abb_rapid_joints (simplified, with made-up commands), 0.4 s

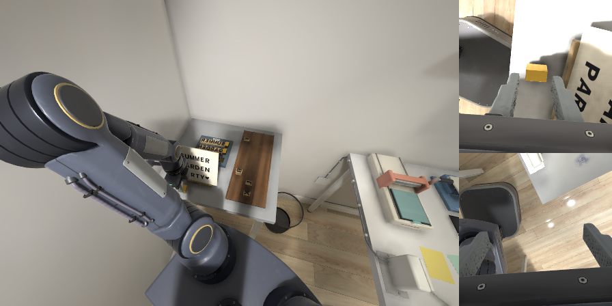R joints 33 -6 16 69 -19 110 -25, 296 -419 1235, 0 0 -100, 0 -100 0, 110. L joints 0 -5 -51 139 -31 33 89, 179 392 858, 0 0 -100, 90 44 -1, 37. Torso joints 476. Base. Head 36 52. Camera 32 44 1483, 50 36 -79, 59 -81 0
T_ROB_R: MoveAbsJ [33.0,-6.2,16.0,68.5,-18.6,110.5,-24.6], v10, fine, tool0;
T_ROB_R: g_MoveTo 110.0;
T_ROB_L: MoveAbsJ [0.4,-5.5,-50.8,138.5,-31.5,33.1,89.4], v10, fine, tool0;
T_ROB_L: g_MoveTo 37.2;
Set_torso [475.9];
Set_base [0.0,0.0,0.0];
Set_head [36.1,51.9];

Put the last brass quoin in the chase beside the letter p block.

T_ROB_L: MoveAbsJ [0.3,-1.9,-52.2,139.0,-28.6,29.2,87.1], v40, fine, tool0;
Set_base [0.1,0.0,0.0];
Set_head [36.0,51.9];
